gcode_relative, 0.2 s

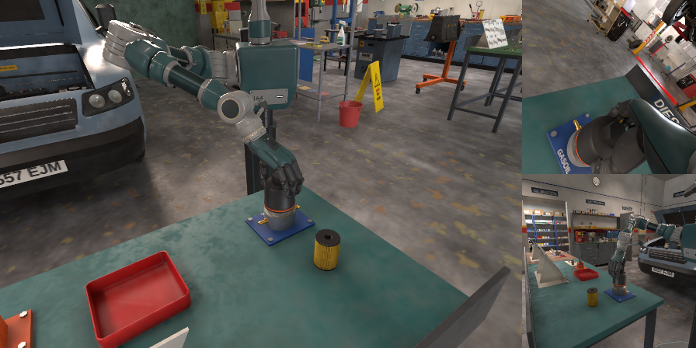R 518 -13 123, 0 0 -100, 58 82 0, 73, tips 15 4 125, 22 91 125, 4 91 125, -13 84 122, -28 87 109. Base. Camera 1160 -119 531, -86 8 -50, 11 99 -3

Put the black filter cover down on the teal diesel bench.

G91 G1 X-0.3 Y1.0 Z23.5 A0.0 B0.1 C-0.5 S57.1
